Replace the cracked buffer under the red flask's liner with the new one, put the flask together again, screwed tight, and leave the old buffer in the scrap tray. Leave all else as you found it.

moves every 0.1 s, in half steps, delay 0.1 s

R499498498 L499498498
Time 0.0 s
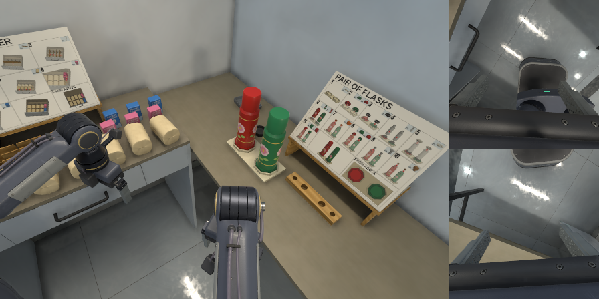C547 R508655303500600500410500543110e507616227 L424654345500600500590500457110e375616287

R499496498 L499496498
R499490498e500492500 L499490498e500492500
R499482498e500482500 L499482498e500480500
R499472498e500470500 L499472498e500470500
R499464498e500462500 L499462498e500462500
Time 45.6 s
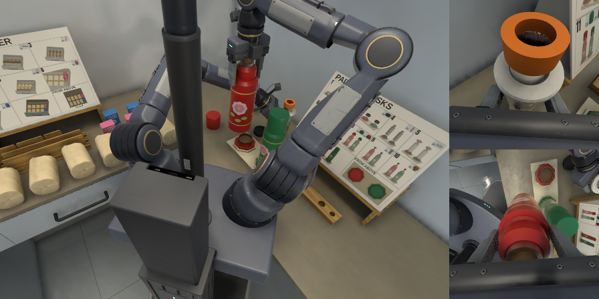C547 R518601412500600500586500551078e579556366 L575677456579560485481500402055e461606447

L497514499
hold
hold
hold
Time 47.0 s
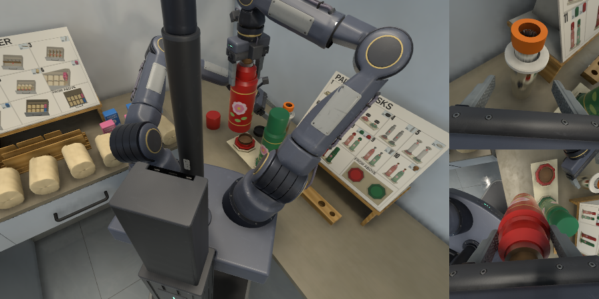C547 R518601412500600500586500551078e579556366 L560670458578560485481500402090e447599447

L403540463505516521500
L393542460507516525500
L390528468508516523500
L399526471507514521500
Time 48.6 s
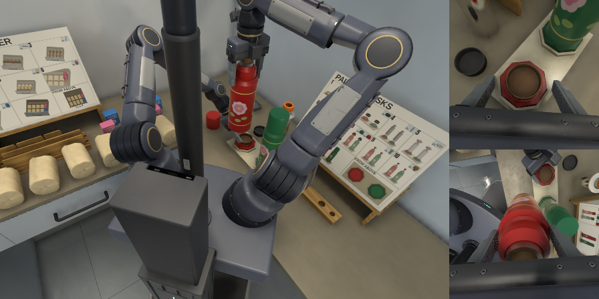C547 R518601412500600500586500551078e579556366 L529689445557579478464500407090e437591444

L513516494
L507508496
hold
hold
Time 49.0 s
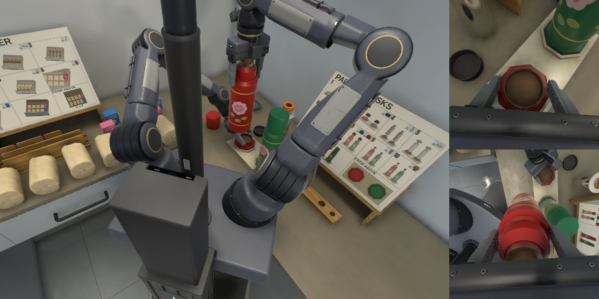C547 R518601412500600500586500551078e579556366 L532693444557579478464500407067e441594446

hold
hold
hold
L498478501
L500456506500496500500
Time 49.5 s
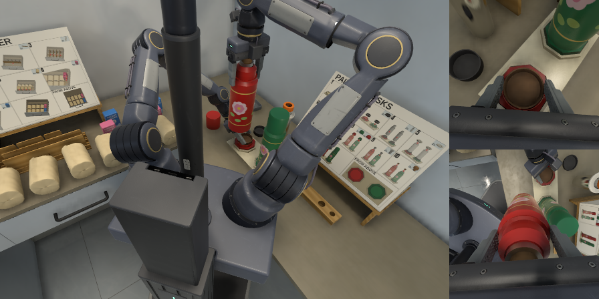C547 R518601412500600500586500551078e579556366 L532693444557579478464500407063e441594446

L510436530501488502500
L521430556498480501500
L530432583500472500500
L532442593500468500500
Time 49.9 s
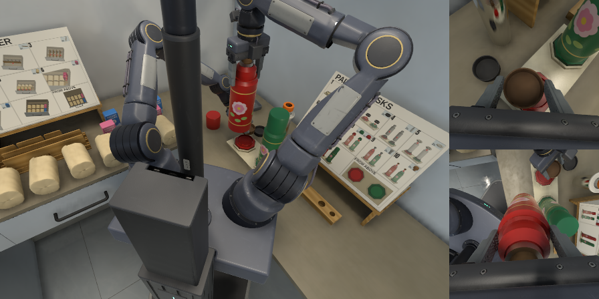C547 R518601412500600500586500551078e579556366 L534680452559579483473499404063e441587442

L532450599500466500500
L531454604500464500500
L527468605502464499500
L525478610502462499500
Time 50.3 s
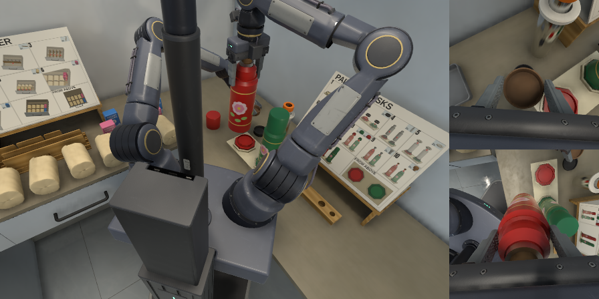C547 R518601412500600500586500551078e579556366 L541670473561580498497499400063e446583440

L517494611502460499500
L508506609502460499500
L501524608502460499500
L494536606502460499500
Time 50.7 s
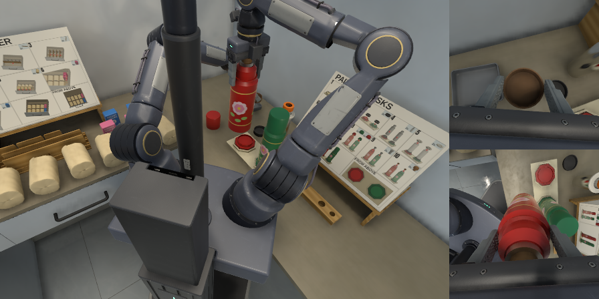C547 R518601412500600500586500551078e579556366 L544670496559579515525500403063e455587441

L492550600500462500500
L489560599500464500500
L489570584503468501500
L488574570503472501500
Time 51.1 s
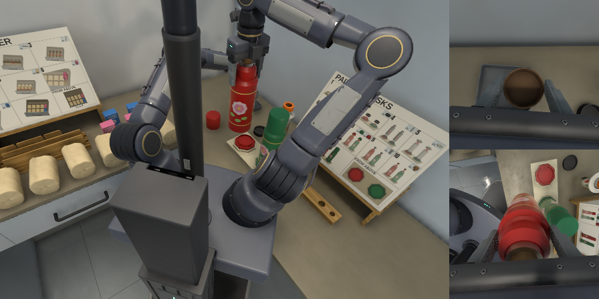C547 R518601412500600500586500551078e579556366 L542681517553580529549499413063e464599444

L493564542502482499500
L494550519
L496530506
hold
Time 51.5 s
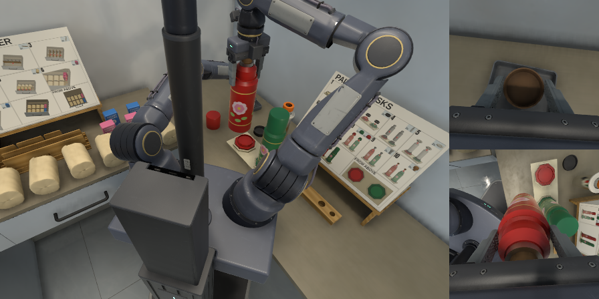C547 R518601412500600500586500551078e579556366 L541693525550579535558500418063e470613446

hold
hold
hold
L493510498
L489522498
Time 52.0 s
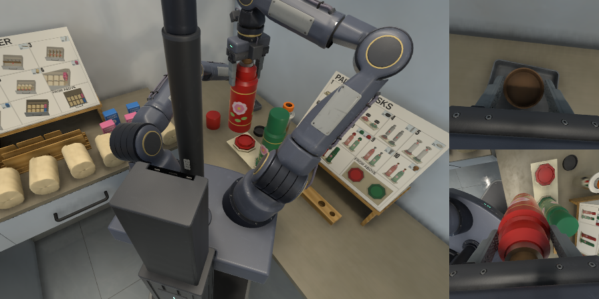C547 R518601412500600500586500551078e579556366 L541693525550579535558500418063e470614446

L489530498
L495526498500500500514
L497522499500500500511
L499516498
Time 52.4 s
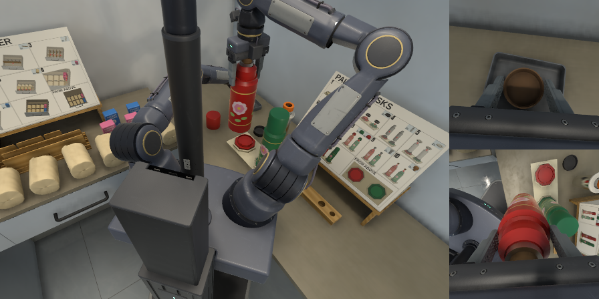C547 R518601412500600500586500551078e579556366 L540699525550579535558500418064e469617447

hold
hold
hold
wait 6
L487476487500498500500
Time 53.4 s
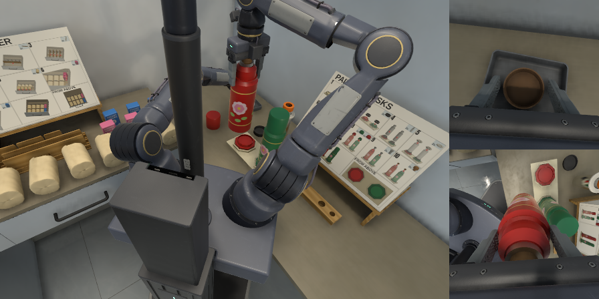C547 R518601412500600500586500551078e579556366 L540701525550579535558500418074e470619447

L476456474500500500500
L476442453501506502500
L489454430499514503512
L515472408498526505500
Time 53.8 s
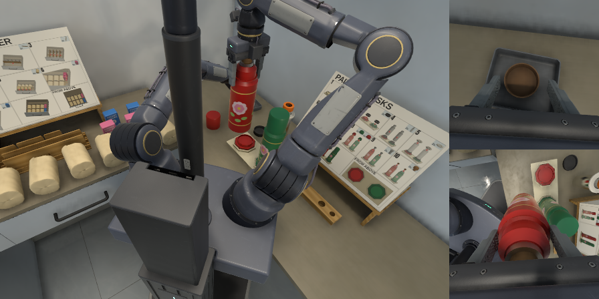C547 R518601412500600500586500551078e579556366 L536694521550579535557500418074e465608447

L535494393498534505500
L540502383496540506500
L533494379496540506500
L517480378498540507500
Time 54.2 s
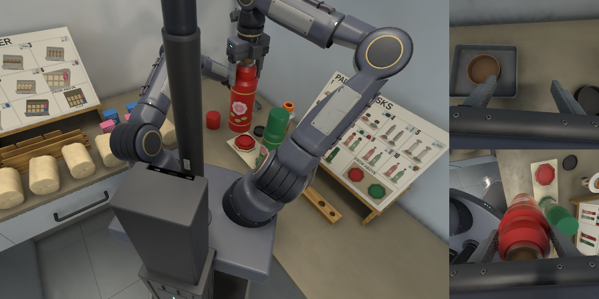C547 R518601412500600500586500551078e579556366 L542691500553582522538500407086e462598445

L507474377498538507500
L503484391498532505500
R499498498 L510502406498528505500
L519520439499520503500
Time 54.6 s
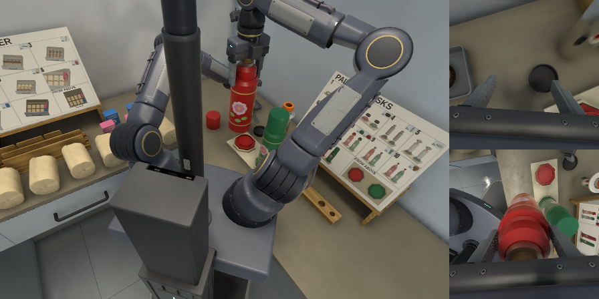C547 R518601412500600500586500551078e579556366 L544688477553584507513500401086e460589441

L521528469
L514522491500502500500
hold
hold
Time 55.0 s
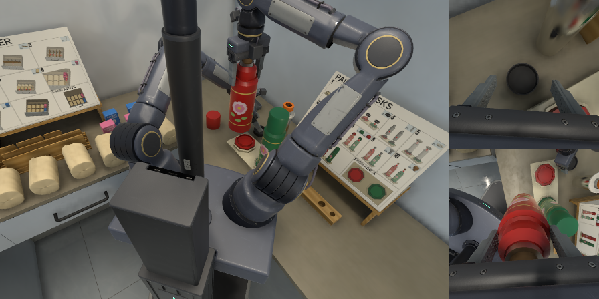C547 R518601412500600500586500551078e579556366 L548692468553585502504500400086e463591441

hold
L496508499
L494520502
L504534501
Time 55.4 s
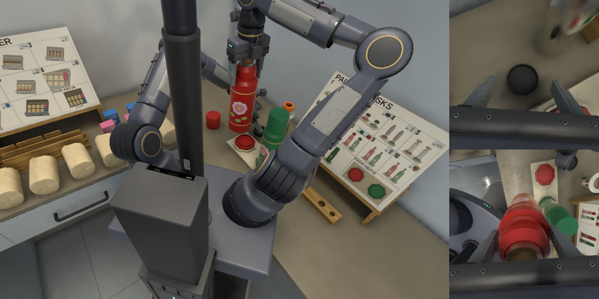C547 R518601412500600500586500551078e579556366 L548693468553585502504500400086e463592442

L517538501499500498466
L523534499
L516526499
L508512499
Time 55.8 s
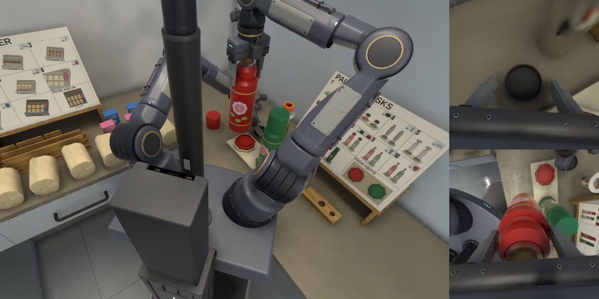C547 R518601412500600500586500551078e579556366 L551700469553585502504499400076e466598444

hold
hold
hold
hold
hold
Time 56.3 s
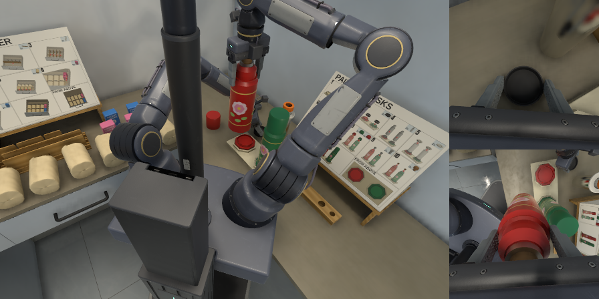C547 R518601412500600500586500551078e579556366 L552701469554584502504500400063e467599444

L499484496
L496462493501502502500
L483440481500508500500
L466436463500518500500
L450444445500526500500e445452493
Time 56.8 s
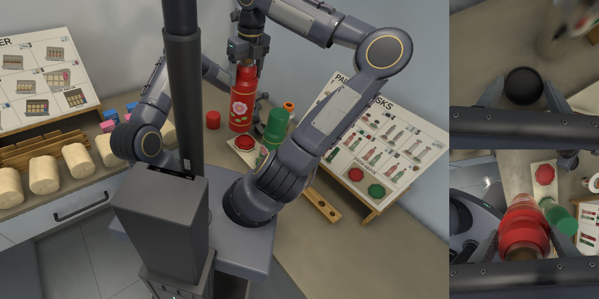C547 R518601412500600500586500551078e579556366 L551695467553585501502500400063e465594442

L441456431500530500500e440458493
L436460423500530500500
L439466426500528500500
L451484436498522501500
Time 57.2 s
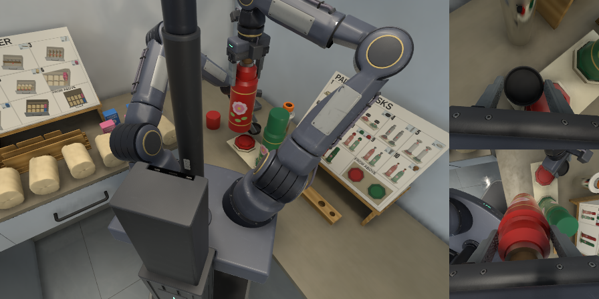C547 R518601412500600500586500551078e579556366 L540686455552585491483500401063e453584440

L462508450498516501500
L476526468498510501500
L489532485
L496522495
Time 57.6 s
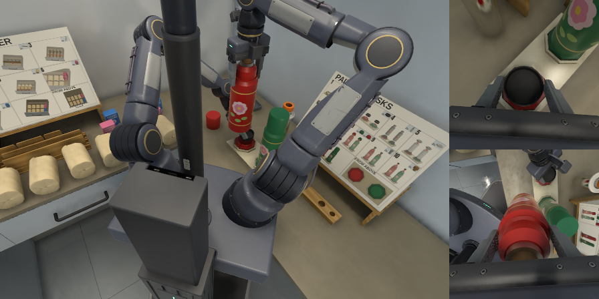C547 R518601412500600500586500551078e579556366 L532686444551585484471500404063e446583440

hold
hold
hold
L498508501502500499500
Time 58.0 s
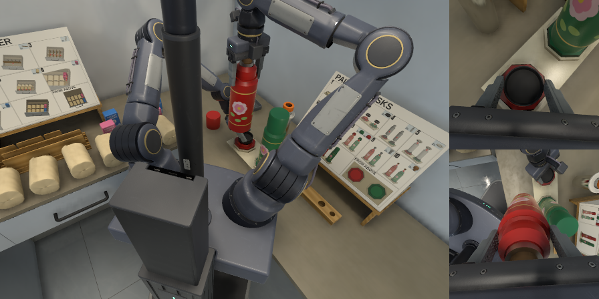C547 R518601412500600500586500551078e579556366 L531689444551585484471499404063e447585441

L498516501
L498518501
L500514500500500500523
L499508498
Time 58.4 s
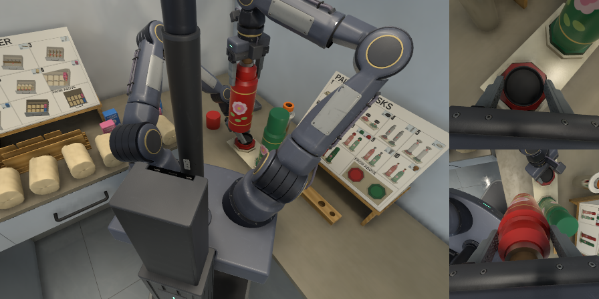C547 R518601412500600500586500551078e579556366 L531692444551585485471500404063e447586442

hold
hold
hold
hold
